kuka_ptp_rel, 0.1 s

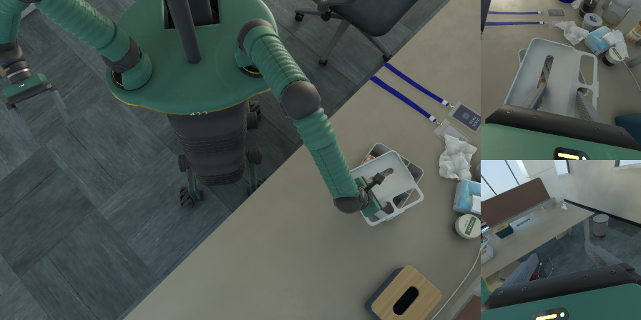R joints 94 14 -3 131 52 80 37, 237 -434 358, 81 30 -50, 30 -95 -9, 110. L joints 13 58 -13 81 147 -47 114, 485 528 147, -21 53 -82, 93 36 0, 69. Torso joints 680. Base. Camera 751 133 1432, -31 -2 -95, 9 99 -5

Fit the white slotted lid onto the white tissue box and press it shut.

R: PTP_REL {A1 0.01, A2 0.09, A3 0.00, A4 0.02, A5 0.02, A6 -0.06, A7 -0.09}
L: PTP_REL {A1 3.87, A2 2.75, A3 3.47, A4 -5.78, A5 -0.70, A6 -5.65, A7 2.87}
L: GRIP(59.3)
